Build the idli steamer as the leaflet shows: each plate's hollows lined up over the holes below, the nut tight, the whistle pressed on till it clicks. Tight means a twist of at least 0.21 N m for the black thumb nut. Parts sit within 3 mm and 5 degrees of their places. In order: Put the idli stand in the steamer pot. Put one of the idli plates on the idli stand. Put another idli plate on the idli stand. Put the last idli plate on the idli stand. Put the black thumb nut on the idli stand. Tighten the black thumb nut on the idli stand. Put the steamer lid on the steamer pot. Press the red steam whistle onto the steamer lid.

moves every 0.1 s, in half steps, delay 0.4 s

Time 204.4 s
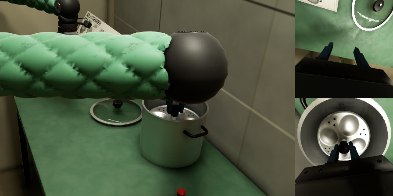C528 R530641493500600498404500473031e517551371 L432628557498600498546499411066e334579634

R500502498500598500500e502498516
R500502498500596500500
R500502498500598500500
R499502496500596500500e502500516
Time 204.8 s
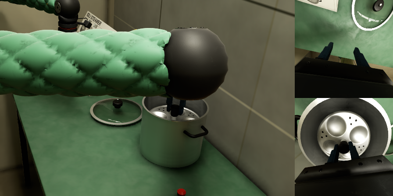C528 R531641494499600498415500553031e517549371 L432628557498600498546499411066e334579634

R499502496500596500500
R499502496498596500500
R500502498500598500500e502500516
R500502498500598500500
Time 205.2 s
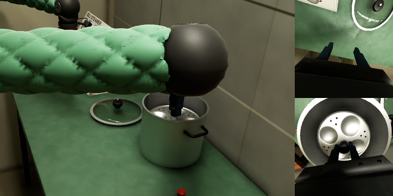C528 R532641494498600500473500596031e517548372 L432628557498600498546499411066e334579634

R499500496500594502500e502498516
R499500496500596502500
R499502496500596500500
R500502498500578500500
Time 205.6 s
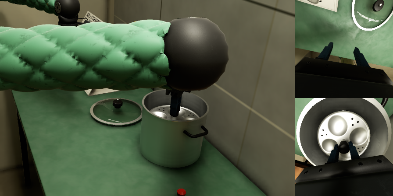C528 R532641493498600501537500593031e516546372 L432628557498600498546499411066e334579634

R500502498500554502500e502500516
R500500498500530500500
hold
hold
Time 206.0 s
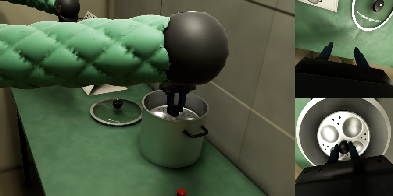C528 R533641492499600502589500546031e516544373 L432628557498600498546499411066e334579634

hold
hold
hold
hold
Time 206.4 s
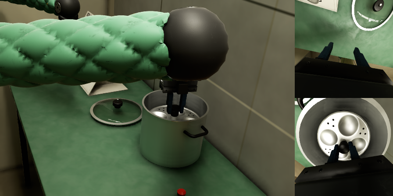C528 R532641492500600502598500522031e516543374 L432628557498600498546499411066e334579634

hold
R499502496500500500514
R499502496500500500513
hold
R498496498
R498494498500498500500
R498494498500480500500
R500496498500456500500
R499498496500428500500
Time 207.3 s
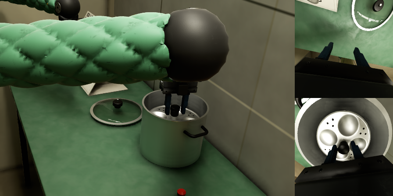C528 R533642492500600502598500522044e516543374 L432628557498600498546499411066e334579634

R499498496500406500500e503514510
R500498498500394500500
R498498498500390500500
R498498498500392500500e505520505
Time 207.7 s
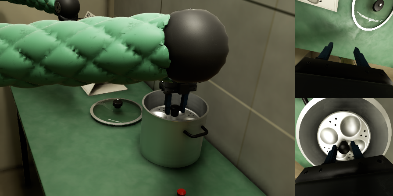C528 R532641492499600502594500533044e516543374 L432628557498600498546499411066e334579634

R499498496500392500500
R499498496500392500500e503514508
R500498498502394500500
R498496500502390500500e503514510
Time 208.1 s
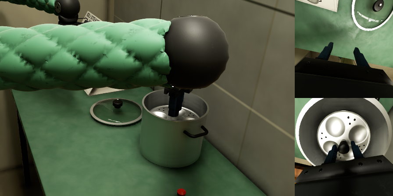C528 R532641493498600501541500591044e516546373 L432628557498600498546499411066e334579634

R498496498500394500500
R498498498500392500500
R499500496500392500500e503514510
R499498496500390500500
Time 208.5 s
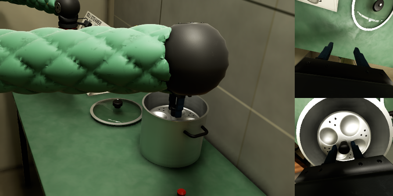C528 R532642494498600499470500595044e517548372 L432628557498600499546499411066e334579634

R498496498500392500500
R498498498500394500500e503514510
R500498498500392500500
R500498498500392500500
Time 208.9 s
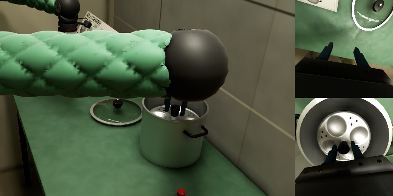C528 R531642494499600498406500533044e517550372 L432628557498600498546499411066e334579634

R500498498500390500500e503512510
R500498498500394502500
R497496496500394502500
R497498496500392500500e503514506
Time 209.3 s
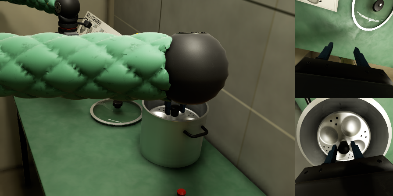C528 R530642493501600498411500454044e517551371 L432628557498600498546499411066e334579634

R499498496500390500500
R500498498500392500500e502506514
R500498498500394500500
R498496498500390500500
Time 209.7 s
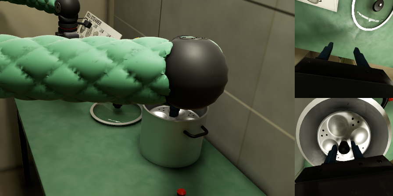C528 R530642492502600499473500404044e517553371 L432628557498600498546499411066e334579634

R497496496500396500500e503510510
R499498496500414500500
R500498498500438500500
R500498498500464500500
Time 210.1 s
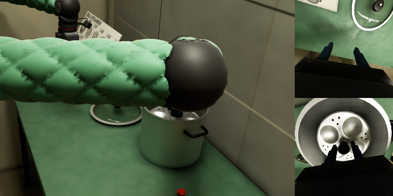C528 R531642491502600501553500415044e517554370 L432628557498600499546500411066e334580634

hold
hold
R498498498500500500494
hold
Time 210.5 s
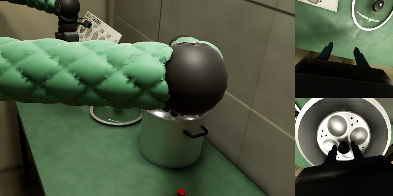C528 R532642491501600502594500465044e517555370 L432628557498600498546499411066e334579634

hold
hold
R499496496502500500494
hold
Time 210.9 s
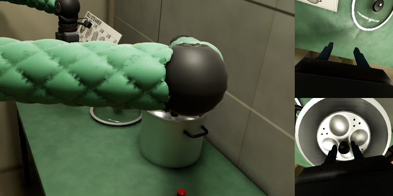C528 R532642491501600502595500470044e517555370 L432628557498600498546499411066e334579634

R500498498500500500494
R500498498
R500498498500500500494
hold
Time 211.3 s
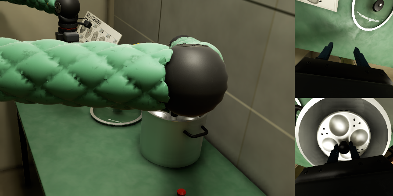C528 R532642491501600502595500470032e517556370 L432628557498600498546499411066e334579634

R500500498
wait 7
R500500498500520500500
R500500498500544500500e502498516
R500500498500566500500
R500500498500586500500
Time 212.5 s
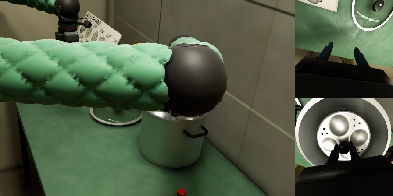C528 R532642491501600502595500470031e517556370 L432628557498600498546499411066e334579634

R500500498500594500500
R500500498500596500500e502498514
R500500498500596500500
R500500498500596500500
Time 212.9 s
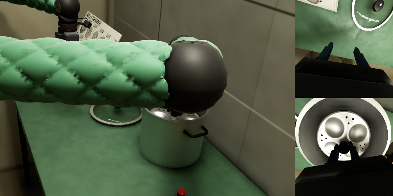C528 R531642491501600501577500437031e517554370 L432628557498600498546499411066e334579634

R499500496500596500500
R499500496500594500500e502498514
R499500496500596500500
R499500496500594500500
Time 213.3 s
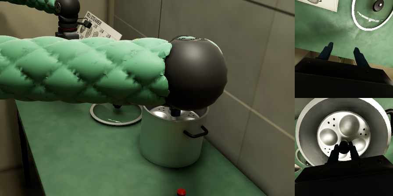C528 R531642491502600500516500401031e517554371 L432628557498600498546499411066e334580634

R499500496500596500500
R499500496500596500500e502496516
R499500496500594500500
R499500496500592500500
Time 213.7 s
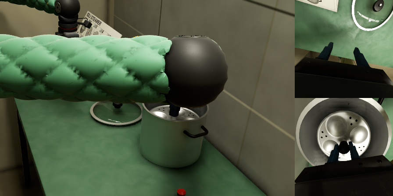C528 R530642492502600499447500415031e517552371 L432628557498600498546499411066e334579634

R499500496500576500500
R499500496500554500500
R497500496500530498500
hold
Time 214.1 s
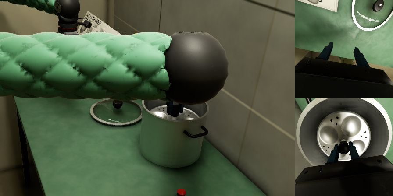C528 R530642493500600498408500462031e517551371 L432628557498600498546499411066e334579634

R499500496500502500500
hold
hold
R497498496500520500500
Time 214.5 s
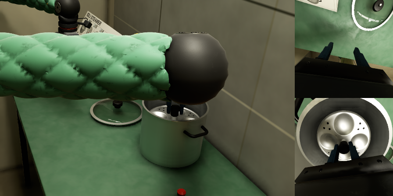C528 R530642494500600498400500504031e517551371 L432628557498600498546499411066e334579634

R497498496500544500500e502498516
R497498496500568500500
R497500496500586500500
R497498496500592500500e502500516
R497498496500594500500
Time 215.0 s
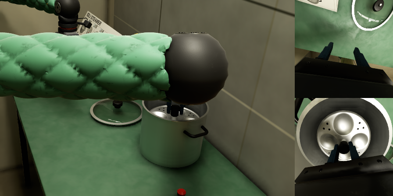C528 R530642494500600498400500510031e517551371 L432628557498600498546499411066e334579634

R497498496500596500500
R497498496500596500500e503498518
R498498498500594500500
R498498498500594500500
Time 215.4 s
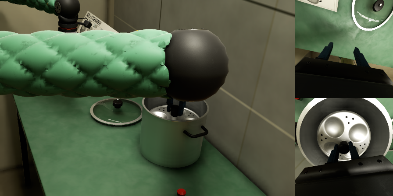C528 R531642494499600499423500564031e517549371 L432628557498600498546499411066e334579634

R498498498500592500500e503500518
R498498498500594500500
R498498498500594500500
R497498496500594500500e501494518
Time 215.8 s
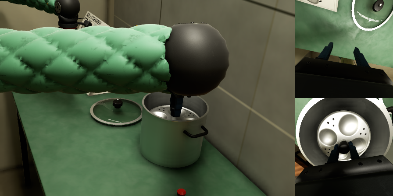C528 R532642494498600500476500597031e517548372 L432628557498600498546499411066e334579634

R498498498500594500500
R498498498500590500500
R498498498500576500500
R500498498500554502500
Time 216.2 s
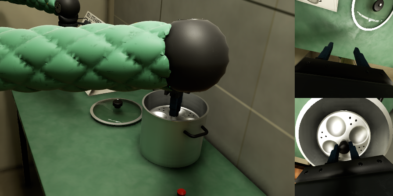C528 R533642493499600501554500584031e517546372 L432628557498600499546499411066e334579634

R500498498500528502500
R500498498500510500500
hold
hold
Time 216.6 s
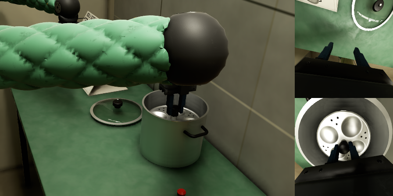C528 R532642492500600502594500534031e516544373 L432628557498600499546499411066e334580634

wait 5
R500498498500500500514
R500498498500500500513
hold
hold
R497498496500498500500
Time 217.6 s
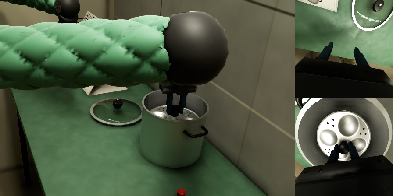C528 R532642492500600502598500522031e516544373 L432628557498600498546499411066e334580634

R497496496500480500500e503506510
R497496496500456500500
R500496498500426500500e504512512
R500498498500404500500
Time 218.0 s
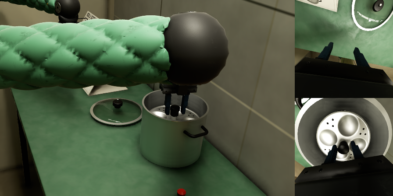C528 R533642492500600502598500522044e516544373 L432628557498600498546499411066e334580634

R500498498500396500500e503514510
R497498496500394500500
R498498498500392500500
R500498498500390500500e505518507
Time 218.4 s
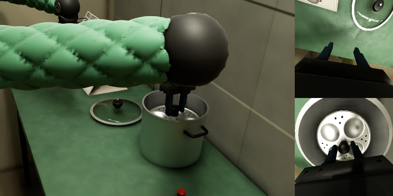C528 R533642492499600501580500561044e516545373 L432628557498600498546499411066e334579634

R499498496500390500500
R500496498500392500500
R498500498500392500500e503516510
R498498498500394500500
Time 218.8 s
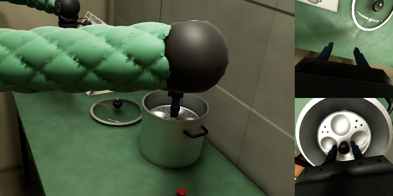C528 R532642493498600500511500599044e517547372 L432628557498600498546499411066e334580634

R498496498500390500500
R499498496500392502500e503514508
R499496496500394502500
R500496498502390500500
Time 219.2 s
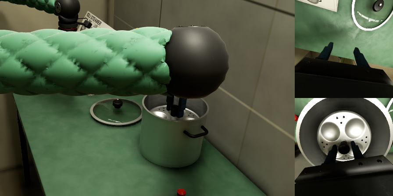C528 R531642494499600498435501576044e517549372 L432628557498600498546499411066e334579634

R498498498502392500500e503512510
R498498498500390500500
R500496498500394500500
R500498498500394500500e503516508
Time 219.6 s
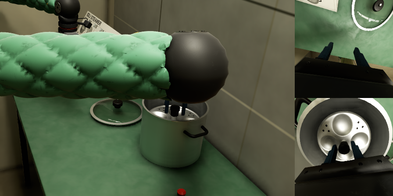C528 R530642493500600497400500504044e517551371 L432628557498600498546499411066e334579634

R500498498500392500500
R500496498500392500500e503510510
R499498496500392500500
R497498496500394500500e502508514
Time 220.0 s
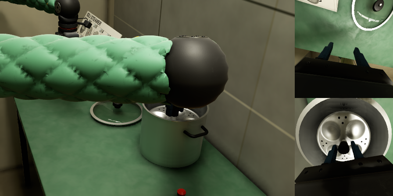C528 R530642492501600498430500429044e517552371 L432628557498600498546499411066e334579634

R497500496500392500500
R500496498500390500500
R500496498500394500500e504510512
R498498498500394500500
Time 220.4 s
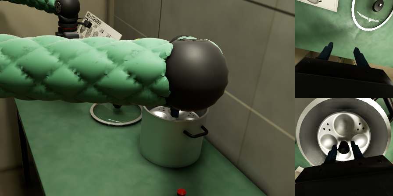C528 R530642491502600500504500400044e517554370 L432628557498600498546499411066e334579634

R498498498500412500500
R500498498500436500500e503510510
R500498498500464500500
hold
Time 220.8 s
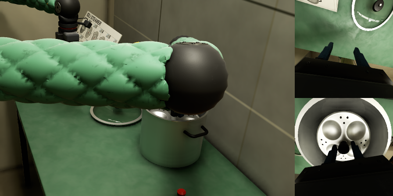C528 R531642491502600502576500435044e517555370 L432628557498600498546499411066e334579634

hold
R500496498500500500494
hold
R500496498500500500494
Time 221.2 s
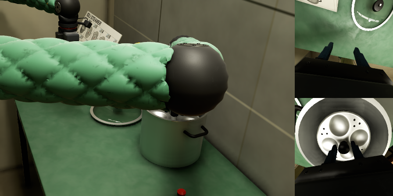C528 R532642492501600502595500470044e517555370 L432628557498600498546499411066e334579634

hold
R499496496502502500494
hold
R499498496500500500494
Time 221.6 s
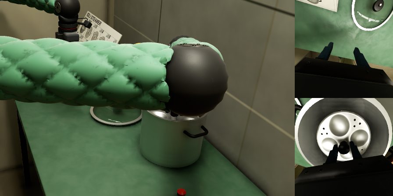C528 R532642491500600502596500471034e517556370 L432628557498600498546499411066e334579634

hold
hold
R498502498
R500504498
R500506498
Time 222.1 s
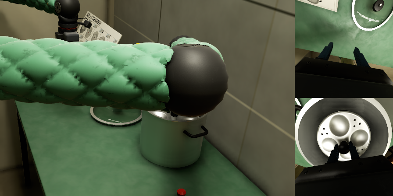C528 R532642491501600502595500470031e517556370 L432628557498600498546499411066e334579634

hold
hold
hold
hold
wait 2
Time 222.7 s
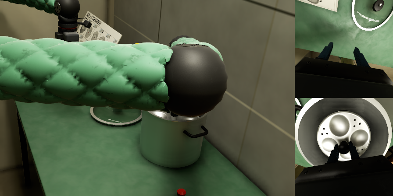C528 R532642491501600502595500470031e517556370 L432628557498600499546499411066e334579634

hold
R498506498500520500500
R498506498500544500500
R498506498500566500500e502504514
R500506498500584500500
R497506496500594500500e502502512
R497506496500594500500
R498506498500598500500
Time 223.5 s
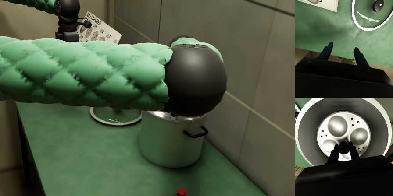C528 R532642491501600502590500455031e517556370 L432628557498600498546499411066e334579634

R498506498500596500500e502502516
R498506498500594500500
R498506498500594500500
R498506498500596500500
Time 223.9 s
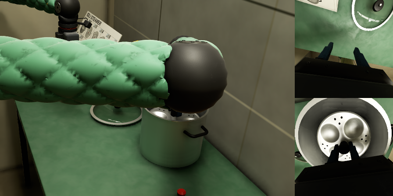C528 R531642491502600501542500409031e517554370 L432628557498600499546499411066e334579634

R498506498500596500500e503498518
R498506498500596500500
R498506498500596500500
R498506498500596500500
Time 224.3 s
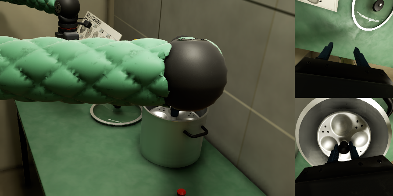C528 R530642492502600500481500402031e517554371 L432628557498600499546500411066e334580634

R498506498500592500500e504504514
R498506498500574500500
R498504498500556500500
R498504498500530500500
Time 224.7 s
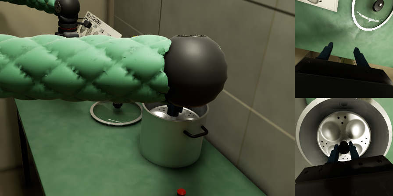C528 R530642493501600498416500446031e517552371 L432628557498600498546499411066e334580634

hold
hold
R498504498500520500500
R498504498500544500500e502502516
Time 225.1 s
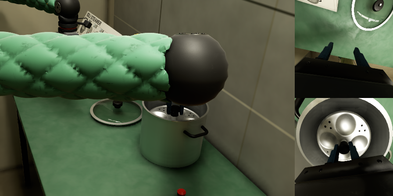C528 R530642493500600498400500500031e517552371 L432628557498600498546499411066e334579634

R498504498500568500500
R498504498500584500500
R498504498500594500500e502502516
R498504498500596500500
